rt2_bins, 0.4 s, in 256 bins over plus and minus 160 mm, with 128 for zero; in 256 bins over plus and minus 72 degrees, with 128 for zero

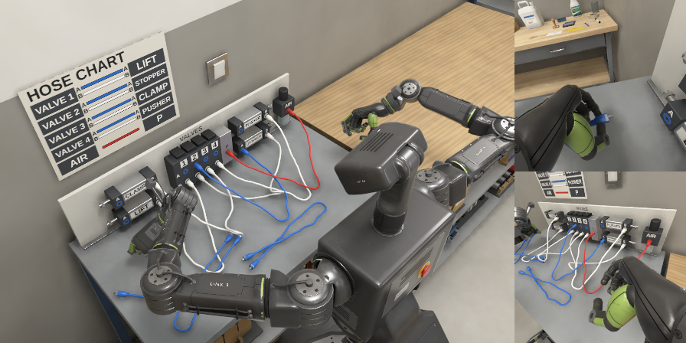R 366 -339 182, -18 65 -74, 96 26 0, 14, tips 17 27 106, 17 68 108, 6 43 74, -10 40 66, -21 39 60. L 578 350 56, 44 9 -89, 18 -98 -1, 3, tips 17 -34 106, 18 -58 108, 7 -45 62, -10 -43 56, -22 -42 51. Base. Camera -284 616 1147, 55 -46 -70, -67 -74 -4

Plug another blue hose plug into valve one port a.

0 128 128 128 128 128 128 218 128 128 128 128 128 128 128 128 128 128 128 128 128 128 128 122 88 171 128 127 108 255 128 128 128 128 128 128 128 128 128 128 128 128 128 128 128 128 128 128
